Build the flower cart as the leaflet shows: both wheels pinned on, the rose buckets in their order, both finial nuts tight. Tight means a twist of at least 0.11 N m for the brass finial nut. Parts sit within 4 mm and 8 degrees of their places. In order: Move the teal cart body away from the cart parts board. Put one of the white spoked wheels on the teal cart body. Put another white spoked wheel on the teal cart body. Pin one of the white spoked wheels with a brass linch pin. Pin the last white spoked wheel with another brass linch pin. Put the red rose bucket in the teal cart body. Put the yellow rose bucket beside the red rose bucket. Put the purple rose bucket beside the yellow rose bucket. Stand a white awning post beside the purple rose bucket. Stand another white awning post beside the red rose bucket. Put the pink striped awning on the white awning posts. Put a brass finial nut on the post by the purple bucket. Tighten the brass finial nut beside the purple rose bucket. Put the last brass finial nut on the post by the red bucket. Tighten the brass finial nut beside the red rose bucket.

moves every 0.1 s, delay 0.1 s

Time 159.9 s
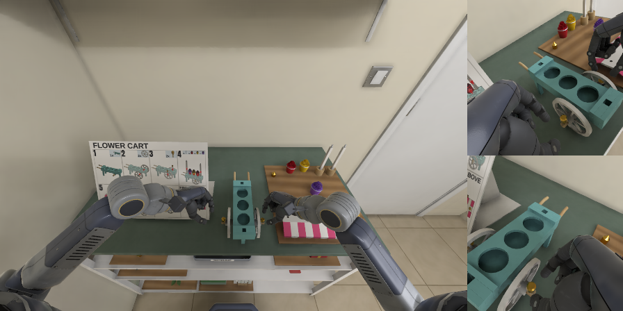C541 R528629321462592491478501597013t515527624i515567625m506543574r490540566l478539560e596622247 L479617315536591482456500410014t515474624i515432626m507456574r490460566l478460559e389606263 E500541

R512484505500501500500
R514486506500501499500
R516487510501501497500
R520487515501502495500e515482515
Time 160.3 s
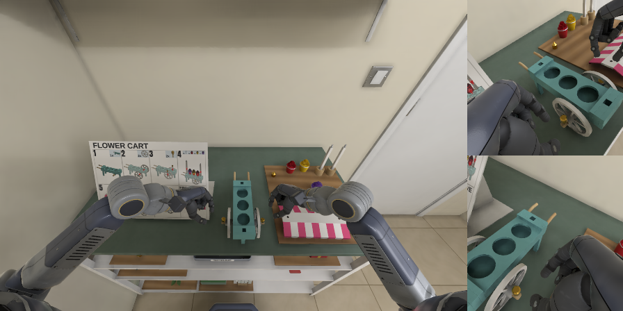C541 R533622323462592491478501598013t515527624i515567625m506543574r490540566l478539560e601618252 L479617315536591482456500410014t515474624i515432626m507456574r490460566l478460559e389606263 E500541

R523488520501504493500
R526489524502505490500
R527489527503506488500
R527490530503506488500
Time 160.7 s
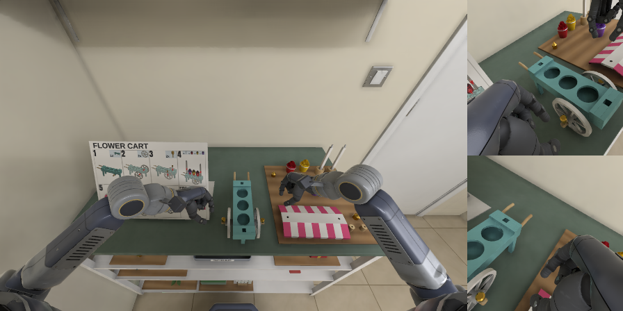C541 R544617332472596494484501599013t515527624i515567625m506543574r490540566l478539560e607610259 L479617315536591482456500410014t515474624i515432626m507456574r490460566l478460559e389606263 E500541

R524493531502506489500e509476523
R521496531502505489500
R518497531502504491500
R515499531501504492500
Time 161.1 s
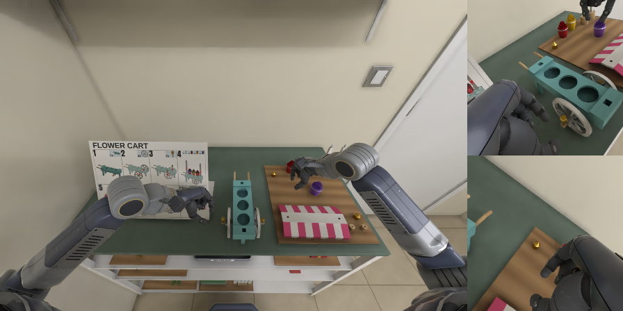C541 R555614346489599499492500600013t515527624i515567625m506543574r490540566l478539560e610599269 L479617315536591482456500410014t515474624i515432626m507456574r490460566l478460559e389606263 E500541

R514500531501504493500
R513501533501503493500
R512502534501503493500e494485521
R510503534501503494500
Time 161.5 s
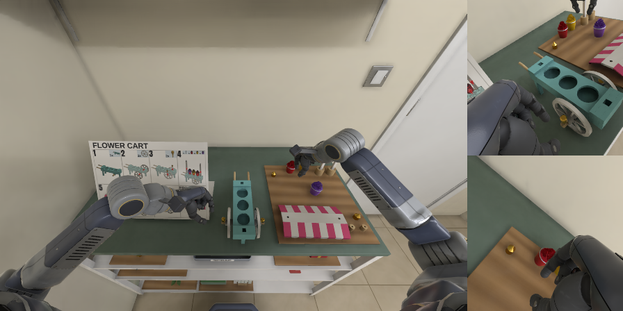C541 R562614361500600500498500600013t515527624i515567625m506543574r490540566l478539560e609593278 L479617315536591482456500410014t515474624i515432626m507456574r490460566l478460559e389605263 E500541

R508504533501502495500
R506504531501502496500
R505503526501502497500
R503504519500501497500
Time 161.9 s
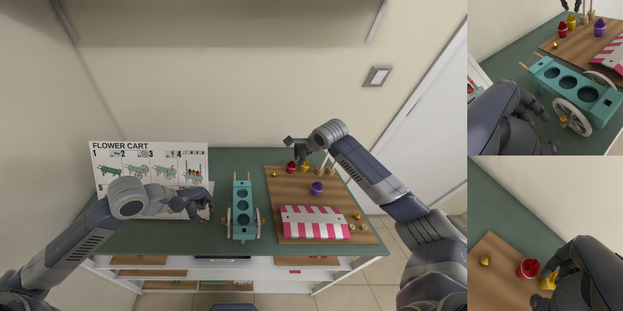C541 R567616376508600500501500600013t515527624i515567625m506543574r490540566l478539560e604589287 L479617315536591482456500410014t515474624i515432626m507456574r490460566l478460559e389606262 E500541

R502503511e496494508
hold
R500499499501500500500
hold
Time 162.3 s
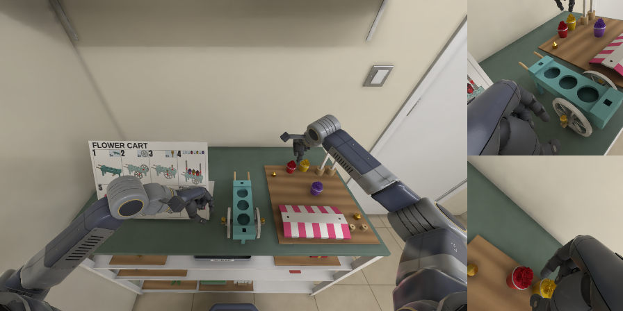C541 R568617382511599499502501600013t515527624i515567625m506543574r490540566l478539560e602586291 L479617315536591482456500410014t515474624i515432626m507456574r490460566l478460559e389605263 E500541

R500500499
Rt500498500i500502501m500500501
Rt499491502i500511503m499501511
Rt499477502i502521502m498513533
Rt500468500i505529499m498541547
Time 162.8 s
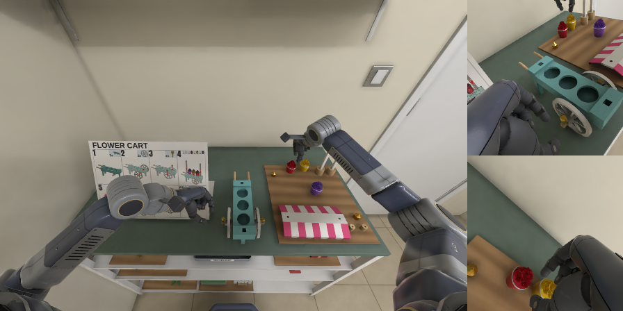C541 R568617382511599500502500600018t515524625i515572627m506543577r490540566l478539560e602586291 L479617315536591482456500410014t515474624i515432626m507456574r490460566l478460559e389605263 E500541

Rt501471497i504525497m499554538
Ri506517497m502548517
Rm502527502
Rm502512499
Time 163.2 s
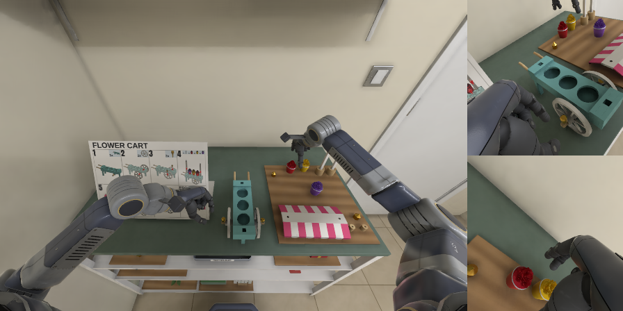C541 R568617382511599500502500600087t515492624i520601626m504588626r490540566l478539560e602586291 L479617315536591482456500410014t515474624i515432626m507456574r490460566l478460559e389605263 E500541

hold
R500502501t500508501i501492501m500490500
R501506506500500501500t500511501i501488500m500488500
R503511510t499514501i500490500m500488500
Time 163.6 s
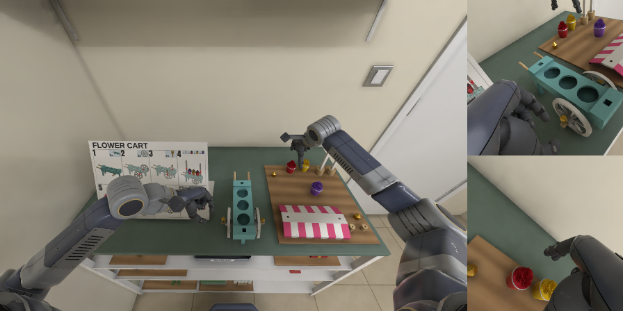C541 R568617382511599500502500600096t516490624i523602626m506604625r490540566l478539560e602586291 L479617315536591482456500410014t515474624i515432626m507456574r490460566l478460559e389605263 E500541

R503515511500500501500t499505500i500495498m500495500
R503518511t500505500m500495500
R502519509m500498500
R501519506t500508501i500497501m500496500r500500498l501500498
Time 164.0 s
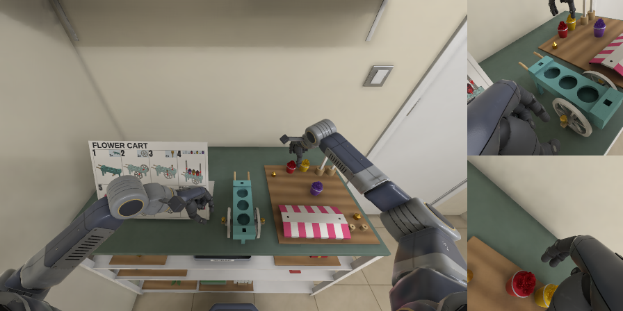C541 R569624387509600499502500600075t515502624i524591625m506592625r490540566l478539560e600588293 L479617315536591482456500410014t515474624i515432626m507456574r490460566l478460559e389605263 E500541

R501519504t500502500i500498500m500499500r500500499l501500500
R500518503t500505500i500496500m500497500r500500499l500500499
R500516501t500499500i500501500m500499500r500500501l500500501e498504499
R500513499t500497500i500501500m500501500
